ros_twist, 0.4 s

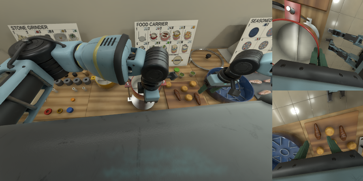R 359 -422 112, 0 0 -100, 4 100 0, 61. L 325 -75 167, 0 0 -100, -100 3 0, 4. Base. Head -6 60. Camera 151 -7 552, 49 -5 -87, -10 -99 0

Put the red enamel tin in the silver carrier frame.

right_twist: {linear: {x: 0.000, y: 0.000, z: 0.000}, angular: {x: 0.00, y: 0.00, z: 0.00}}
right_gripper: {position: 0.061}
left_twist: {linear: {x: 0.001, y: -0.001, z: -0.043}, angular: {x: 0.00, y: 0.00, z: 0.00}}
left_gripper: {position: 0.000}
cmd_vel: {linear: {x: 0.000, y: 0.000}, angular: {z: 0.000}}
head: {pan: 0.00, tilt: 0.00}
